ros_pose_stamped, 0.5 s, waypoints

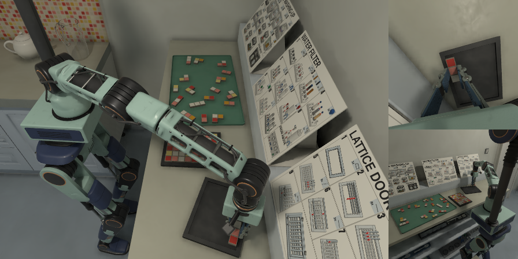R 623 -362 54, 0 0 -100, -96 27 1, 24. Base. Camera 515 -697 835, -4 69 -73, 100 7 1
pose: {position: {x: 0.6229, y: -0.3618, z: 0.0544}, orientation: {x: 0.605, y: -0.797, z: -0.003, w: 0.001}}
gripper: {position: 0.0239}
base: {forward: 0.0000, left: 0.0000, turn_left: 0.000}

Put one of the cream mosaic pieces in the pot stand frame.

pose: {position: {x: 0.6241, y: -0.3652, z: 0.0507}, orientation: {x: 0.606, y: -0.795, z: 0.000, w: 0.002}}
gripper: {position: 0.0180}
base: {forward: -0.0001, left: -0.0002, turn_left: 0.000}
